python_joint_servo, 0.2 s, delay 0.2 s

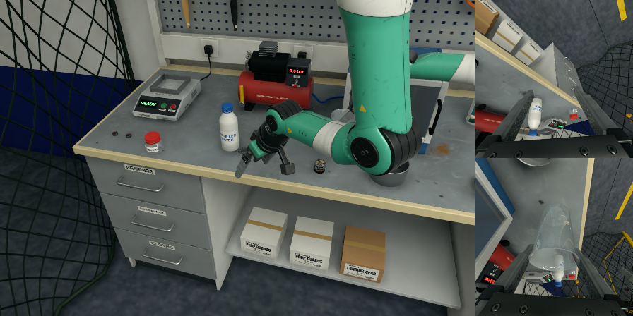R joints -23 -28 112 0 -52 0, 230 -103 184, 49 21 -84, -39 92 0, 76. L joints 0 -25 107 0 -52 0, 249 200 163, 50 0 -87, 0 100 0, 80. Torso joints 553. Base. Camera -356 629 786, 66 -42 -62, -57 -82 -6
right.servo_j([-0.397, -0.483, 1.956, 0.001, -0.906, 0.000])
right.gripper.move(0.076)
left.servo_j([-0.001, -0.441, 1.867, -0.001, -0.907, 0.003])
left.gripper.move(0.080)
torso.move(0.553)
base.move(0.000, 0.000, 0.000)

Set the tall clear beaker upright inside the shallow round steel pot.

right.servo_j([-0.399, -0.483, 1.956, -0.001, -0.907, 0.004])
right.gripper.move(0.071)
left.servo_j([0.002, -0.442, 1.868, 0.003, -0.906, -0.002])
base.move(0.000, 0.000, -0.249)
